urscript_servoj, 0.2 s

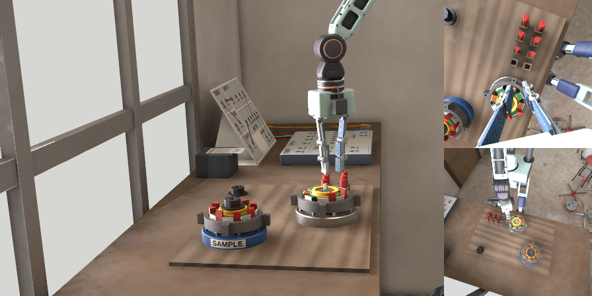R joints -12 23 4 123 -2 34 75, 413 108 124, 0 0 -100, -84 -54 0, 25. Torso joints 380. Base. Camera 272 1652 495, 26 -95 -20, -97 -25 -6
servoj([-0.2163, 0.4002, 0.0660, 2.1428, -0.0393, 0.5975, 1.3085])
rq_move(209)
set_torso([0.380])
set_base([0.000, 0.000, 0.0000])

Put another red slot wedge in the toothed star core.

servoj([-0.0399, 0.4148, 0.1577, 2.1231, -0.1101, 0.6115, 0.8310])
